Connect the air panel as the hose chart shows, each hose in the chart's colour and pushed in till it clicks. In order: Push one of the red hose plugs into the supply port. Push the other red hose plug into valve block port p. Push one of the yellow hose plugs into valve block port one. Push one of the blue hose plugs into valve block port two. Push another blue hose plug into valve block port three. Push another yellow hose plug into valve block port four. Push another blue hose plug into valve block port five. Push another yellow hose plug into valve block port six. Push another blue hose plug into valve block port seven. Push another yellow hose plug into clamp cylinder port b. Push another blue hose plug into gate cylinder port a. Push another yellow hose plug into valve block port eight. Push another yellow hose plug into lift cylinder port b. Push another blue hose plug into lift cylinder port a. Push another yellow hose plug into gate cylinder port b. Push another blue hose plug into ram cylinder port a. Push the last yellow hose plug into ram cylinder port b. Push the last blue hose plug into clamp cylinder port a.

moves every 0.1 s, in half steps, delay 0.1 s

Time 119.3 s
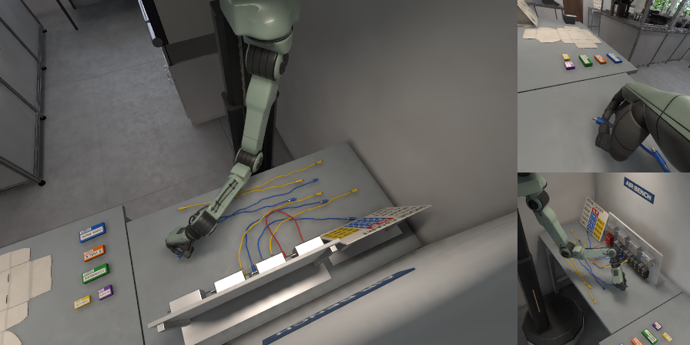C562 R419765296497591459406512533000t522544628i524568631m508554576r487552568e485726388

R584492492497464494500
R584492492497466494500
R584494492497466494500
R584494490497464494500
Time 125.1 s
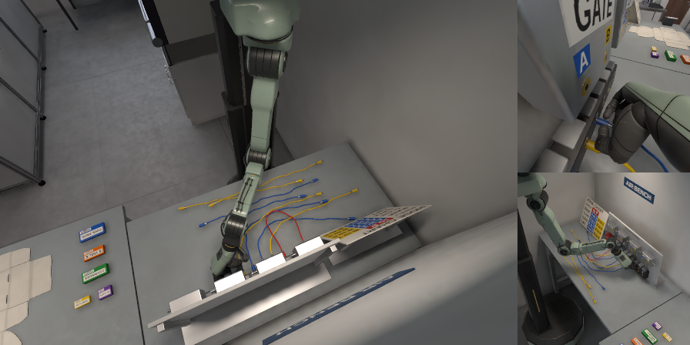C562 R471767276536587467411521459005t521539628i524575631m508552584r487550574e495729393

R485470519m500500503r500499505
R480468536m500501502
R475472555500502500500
R471478570500504500500
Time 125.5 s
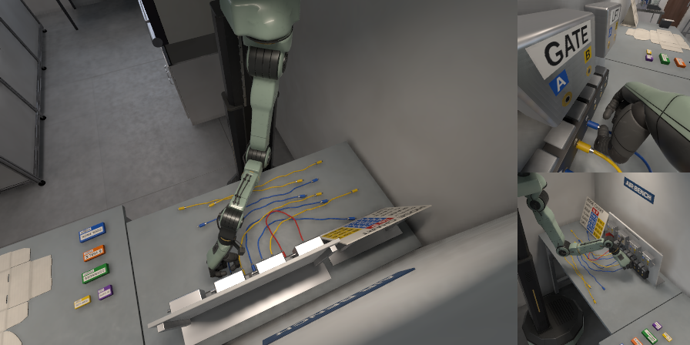C562 R467761281535587467411521459005t522539628i524574631m508552589r487549579e495729395

R472486576502512502500
R476494575503526504500
R479502570503536504500
R481506570505538503500
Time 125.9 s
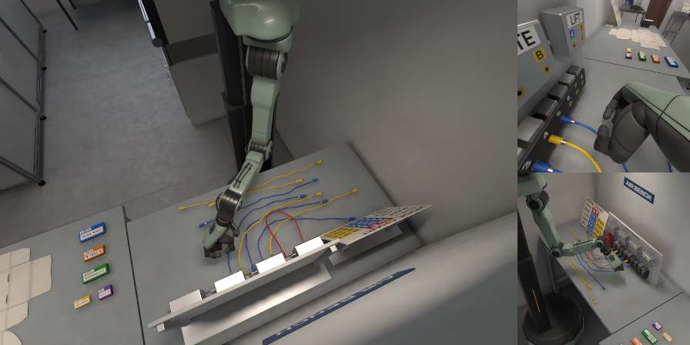C562 R461758298529588463406519473005t522539628i524574631m508553589r487549579e497732407

R482506572505538503500
R480508572503540506500
R480508572503540506500
R482508572505538505500
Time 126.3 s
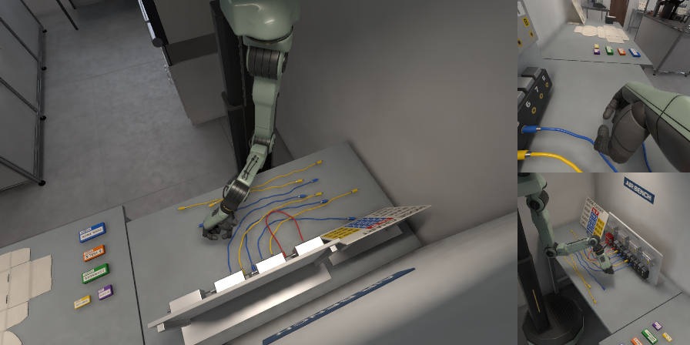C562 R456759313514590458401517502005t522539628i524574631m508553589r487549579e501734417

R482508572505538505500
R481508570503540504500
R481508570503540504500
R481508568505538505500
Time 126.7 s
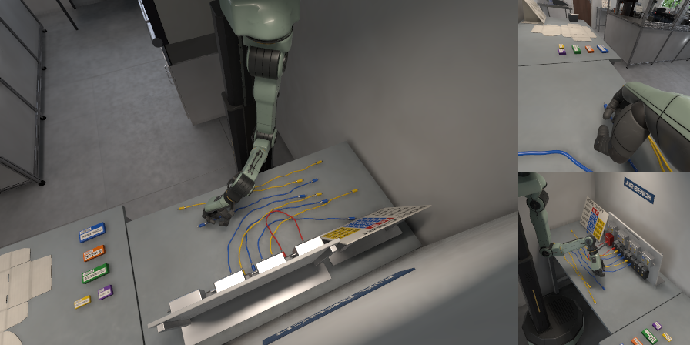C562 R451761329499590457406514531005t522539628i524574631m508553589r487549579e503734426

R482510562505538505500
R485512555505540505500
R487518553505538505500
R483528558503536504500
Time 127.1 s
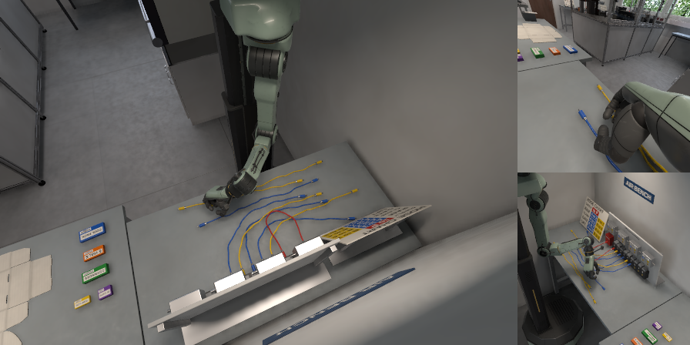C562 R447763343484591462418509557005t522539628i524574631m508553589r487549579e504734430

R483540558503536504500
R486552551505536503500
R491544534505528503500
R496522513502514502500
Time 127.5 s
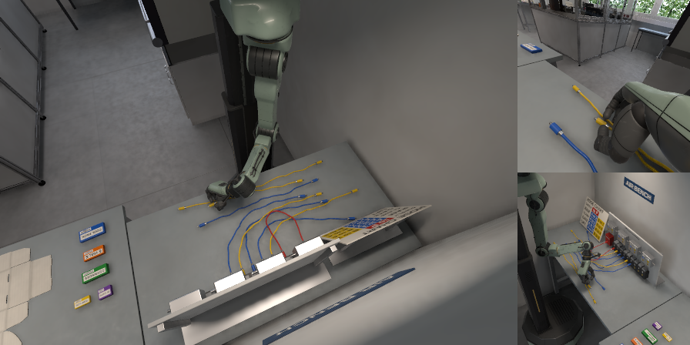C562 R443772355473591470436506577005t522539628i524574631m508553590r487549579e505734433

hold
hold
hold
hold
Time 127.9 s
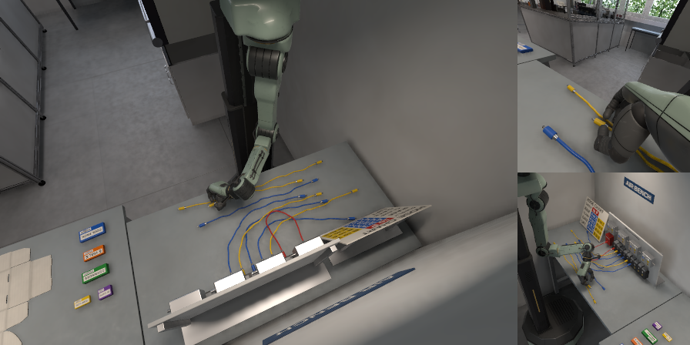C562 R443774356471591471439506579005t522539628i524574631m508553590r487549579e505734432

R488512504500494500500
R477524508500488502500
R483526507
R496520499
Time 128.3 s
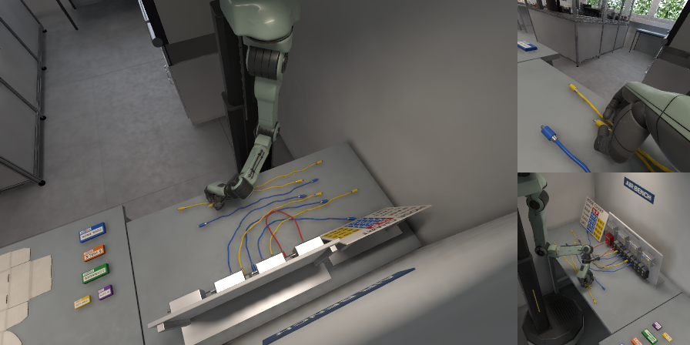C562 R440777357472591470435505576005t522539628i524574631m508553590r487549579e506734434

R506514489
R513504480
R514500475
R512502476
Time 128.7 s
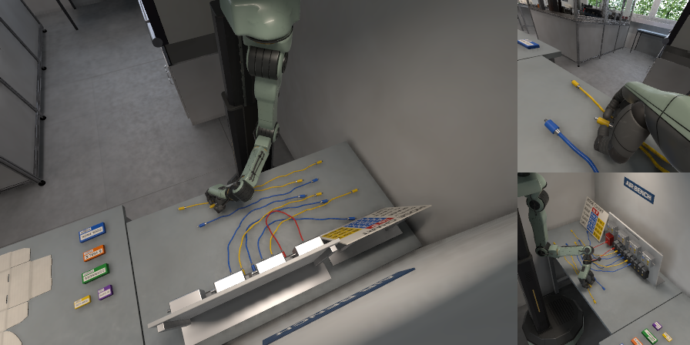C562 R441779354472591470435505575005t522539628i524574631m508553590r487549579e505734433

R508508485
R503512495
R498508502
R497502507
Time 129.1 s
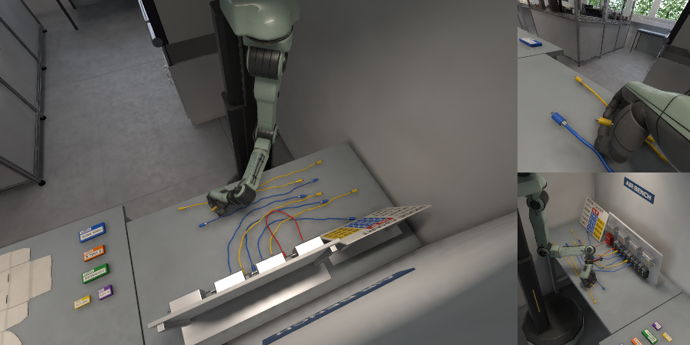C562 R443781351472591470435505575005t522539628i524574631m508553590r487549579e504734430

hold
R498500502
hold
Rr500499501
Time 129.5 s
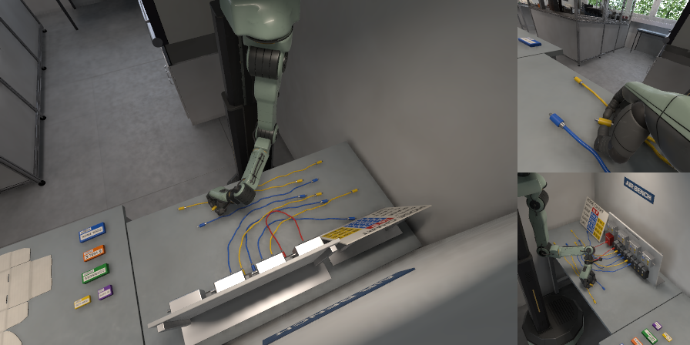C562 R442781352472591470435505575005t522539628i524574631m508553590r487549579e505734431

hold
R502498502
R507498503
R505500503
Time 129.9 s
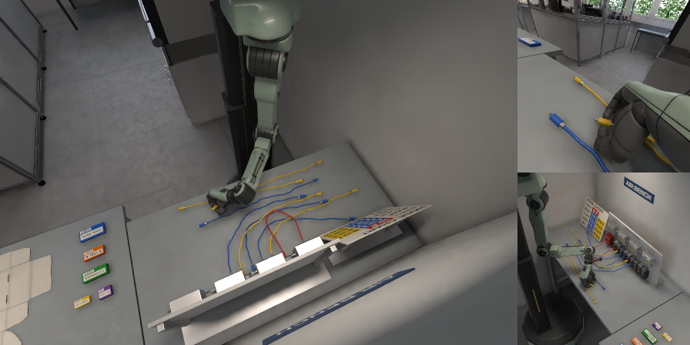C562 R443781352472591470435505575005t522539628i524574631m508553590r487548580e505734431

R502502502
Rr500501499
R500502500
hold
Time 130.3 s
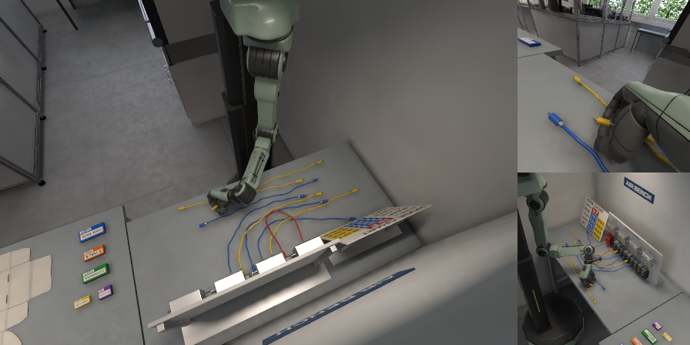C562 R443781352472591470434505575005t522539628i524574631m508553590r487548580e505734432

hold
hold
Ri500499499
Rt500502501i500497500
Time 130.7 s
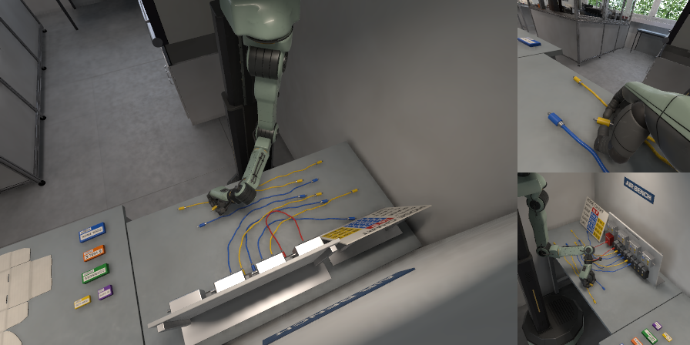C562 R443781352472591470434505575005t522539628i524574631m508553590r487549579e505734432

Rt501504500i501495500
hold
Rt500504500i500495500
Rt501504498i501495497m500500499
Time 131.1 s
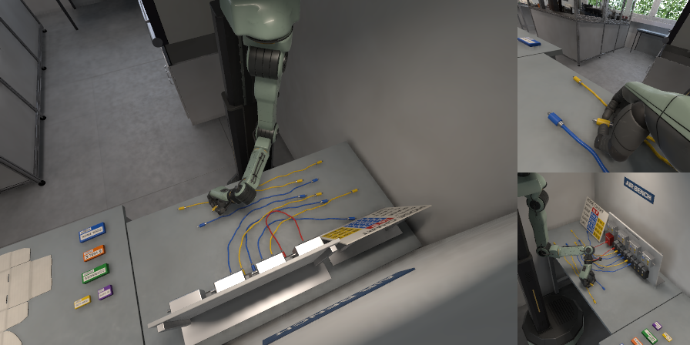C562 R443781352472591470435505575001t522541629i524570631m508553590r487549579e505734432

Rt502513493i503487492m500500496r500500497
Rt503522487i505479486
Rt503522487i504479487m500500496r500500496
R500492500500496498500i503480488m500500496r500500497
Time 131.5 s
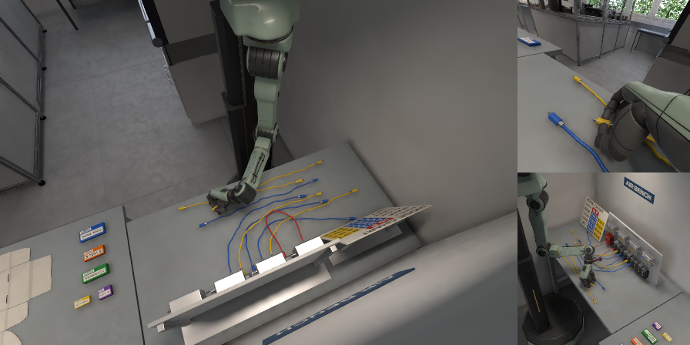C562 R443781352472591470435505575000t523543628i525569630m508553586r487549577e505734432

R500470498500486498500t502517491i504484491m500500496r500500497
R500450490498476498500t501513493i502487493m500500496r500500497
R503440469497472496500t501509495i502491495m500500496r500501497
R506444448497468496500m500500496r500501497
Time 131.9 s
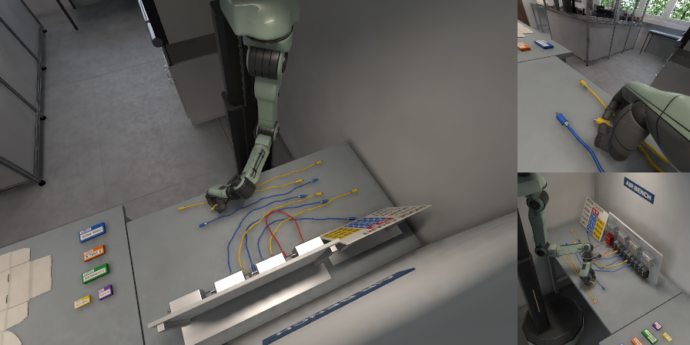C562 R444774350478591466425507566000t523543628i524568630m508553581r487549573e505734434

R506462436497466496500t501511495i502490495m500500497r500501497
R507478434499466496500t501512494i502489494m500500497r500501497
R509484432497466496500t501514493i502487493m500501498r500501497
R509486430497466496500t501516491i503485491m500501498r500501498
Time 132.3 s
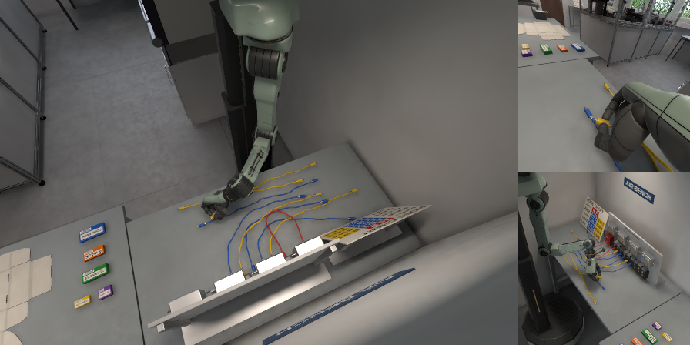C562 R446766336490592461411510545000t523543628i525568630m508553577r487550569e504734429

R510488425497464494500t502518490i504483490r500501499
R509488419497464494500t502521488i504481488
R508486415495464497500t503522487i503480487
R509488417495464495500
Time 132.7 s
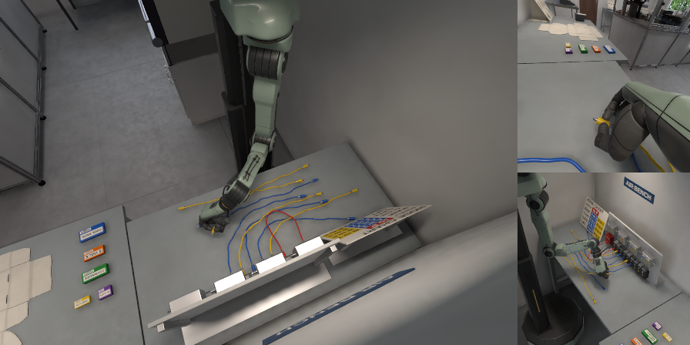C562 R448763319505591459403514520000t523543628i525568630m508554576r487551568e501734420

R509488421497464494500
R508488428497464496500
R507490434497464496500
R507496434497466494500
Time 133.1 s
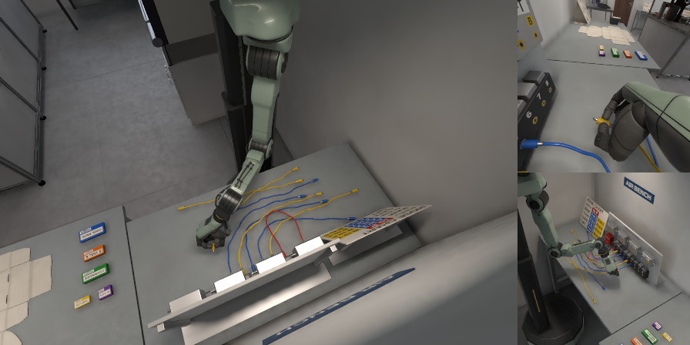C562 R451761302519590461402517492000t523544628i525568630m508554576r487551568e497733409

R511504423497470494500
R516516416495470497500
R518530426495470497500
R517534446497474496500
